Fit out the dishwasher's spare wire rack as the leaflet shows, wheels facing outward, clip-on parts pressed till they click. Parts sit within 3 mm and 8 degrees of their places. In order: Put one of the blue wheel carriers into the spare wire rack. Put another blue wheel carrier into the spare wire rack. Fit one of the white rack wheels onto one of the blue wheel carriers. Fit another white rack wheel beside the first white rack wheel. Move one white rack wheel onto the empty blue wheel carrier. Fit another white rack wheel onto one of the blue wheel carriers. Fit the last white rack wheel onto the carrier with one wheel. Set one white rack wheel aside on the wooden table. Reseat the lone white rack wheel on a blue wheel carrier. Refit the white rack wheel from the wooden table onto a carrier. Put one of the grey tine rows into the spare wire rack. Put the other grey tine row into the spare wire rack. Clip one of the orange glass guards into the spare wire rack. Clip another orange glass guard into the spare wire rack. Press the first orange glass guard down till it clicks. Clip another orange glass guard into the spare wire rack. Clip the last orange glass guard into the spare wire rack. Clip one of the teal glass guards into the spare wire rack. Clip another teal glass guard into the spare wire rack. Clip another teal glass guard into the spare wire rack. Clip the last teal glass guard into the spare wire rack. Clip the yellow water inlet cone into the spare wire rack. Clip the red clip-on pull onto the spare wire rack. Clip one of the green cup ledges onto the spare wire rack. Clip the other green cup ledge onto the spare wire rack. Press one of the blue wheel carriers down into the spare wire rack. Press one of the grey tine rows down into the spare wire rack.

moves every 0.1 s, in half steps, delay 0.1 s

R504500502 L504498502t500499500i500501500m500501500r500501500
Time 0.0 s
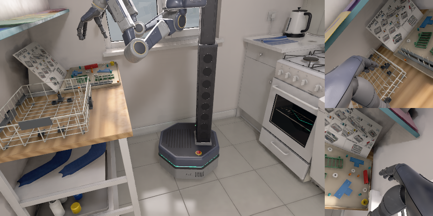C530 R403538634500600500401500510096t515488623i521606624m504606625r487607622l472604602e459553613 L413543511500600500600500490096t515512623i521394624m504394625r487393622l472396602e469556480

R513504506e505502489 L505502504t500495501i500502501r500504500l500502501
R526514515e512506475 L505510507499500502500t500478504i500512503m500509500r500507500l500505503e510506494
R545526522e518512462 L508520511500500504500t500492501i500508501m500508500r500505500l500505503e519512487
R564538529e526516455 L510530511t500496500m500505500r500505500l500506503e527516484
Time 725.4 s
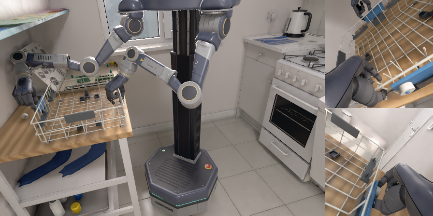C530 R352604444513598486528483405011t515528624i515565625m506544568r490540561l479540555e405576495 L441609458500600500595500532010t515471624i515436625m506457575r490460566l479461559e524588422

Rm500500497r500501497l500501498
hold
Rm500500497r500501498l500501498
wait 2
R500498500m500501499r500501499l500501499
R498496499
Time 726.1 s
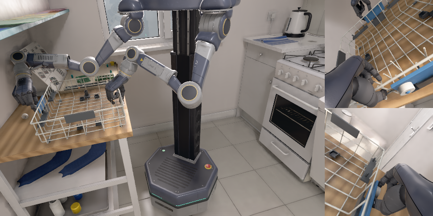C530 R352604444513598486528483405011t515528624i515565625m506544563r490541557l478541552e405576495 L441609458500600500595500532010t515471624i515436625m506457575r490460566l479461559e524588422

R494496499
R490498497r500502499
R488498497
R488498497
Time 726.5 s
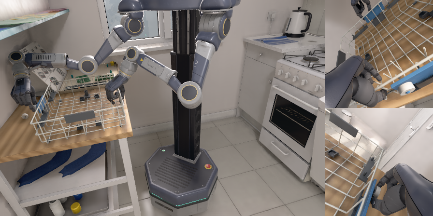C530 R350604444514598486528483405012t515528624i515565625m506545563r490542556l478542551e404573495 L441609458500600500595500532010t515471624i515436625m506457575r490460566l479461559e524588422

R488498503
R487498514
R484498528
R482496538
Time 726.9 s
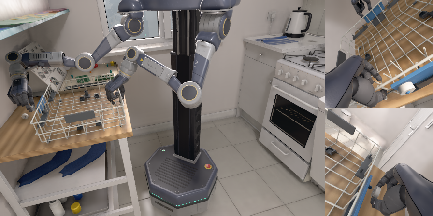C530 R347605445514598486528483405012t515528624i515565625m506545563r490543556l478542551e401570495 L441609458500600500595500532010t515471624i515436625m506457575r490460566l479461559e524588422

R485498546
R489498550
R492496549
R492496545
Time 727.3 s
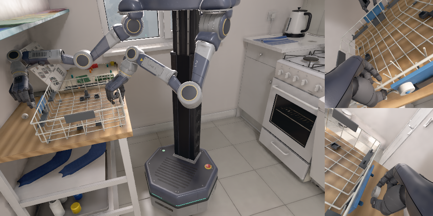C530 R343605454514598486528483405012t515528624i515565625m506545563r490543556l478542551e399568500 L441609458500600500595500532010t515471624i515436625m506457575r490460566l479461559e524588422

R497496534
R501498525
hold
R503498504
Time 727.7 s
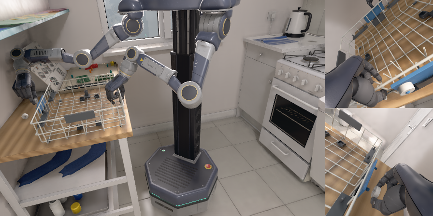C530 R341604462513598486528483406012t515528624i515565625m506545563r490543556l478542551e398568503 L441609458500600500595500532010t515471624i515436625m506457575r490460566l479461559e524588422

hold
hold
R507498503
R511498505
R512498503
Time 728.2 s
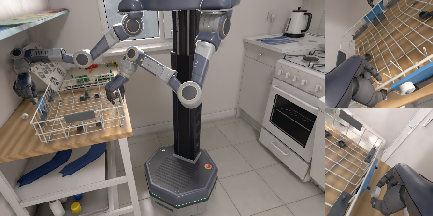C530 R341604462513598486528483405012t515528624i515565625m506545563r490543556l478542551e398568504 L441609458500600500595500532010t515471624i515436625m506457575r490460566l479461559e524588422

R510498503
R508500502
hold
hold
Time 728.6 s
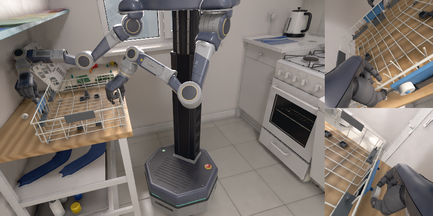C530 R343605463513598486528483405012t515528624i515565625m506545563r490543556l478542551e399570504 L441609458500600500595500532010t515471624i515436625m506457575r490460566l479461559e524588422

R505496503
R508496502
R510498503
R510498503 L502498501
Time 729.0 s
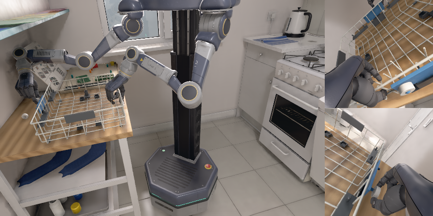C530 R343604463513598486528483405012t515528624i515565625m506545563r490543556l478542551e399571504 L441609458500600500595500532010t515471624i515436625m506457575r490460566l479461559e524588422

R510500503
R510498503
R510498503
R510498503 L502498501
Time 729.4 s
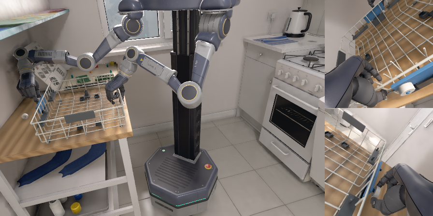C530 R345605463513598486528483405012t515528624i515566625m506545563r490543556l478542551e401573504 L441609458500600500595500532010t515471624i515436625m506457575r490460566l479461559e524588422

hold
hold
Lt500499500
hold
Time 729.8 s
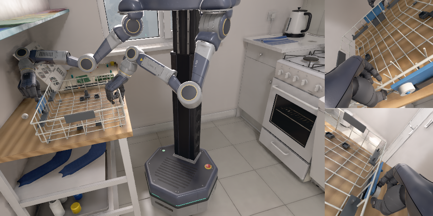C530 R346605464514598486528483405012t515528624i515565625m506545563r490543556l478542551e401574504 L441609458500600500595500532010t515471624i515436625m506457575r490460566l479461559e523588422

Lt500499501
hold
hold
R506498501 Lt501498500
R510496503 L500500500
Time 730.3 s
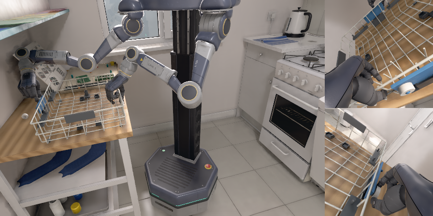C530 R346605464513598486528483405012t515528624i515566625m506545563r490543556l478542551e401574504 L441609458500600500595500532011t515472625i515436625m506457575r490460566l479461559e523588422

R510496503
R510496503 Lt501497499
R510498503 L499498497t500497499
R510500503
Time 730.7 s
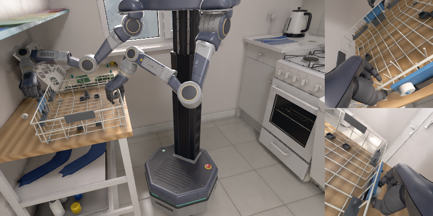C530 R347604464513598486528483405012t515528624i515566625m506545563r490543556l478542551e402575504 L441609458500600500595500532011t515472625i515436625m506457575r490460566l479461559e523588422

R512500503
R512498503 L500498500t500496499
hold
L501498498
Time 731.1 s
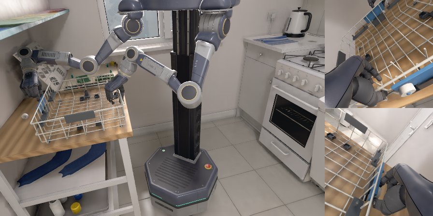C530 R348605464513598486528483405011t513529624i515566625m506545563r490543556l478542551e403576504 L440609458500600500595500532011t515472625i515436625m506457575r490460566l479461559e523588422

L501498498t500495499
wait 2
R512498503 L499498497t500495500
R513498504
R513500504t505512497 L496498498
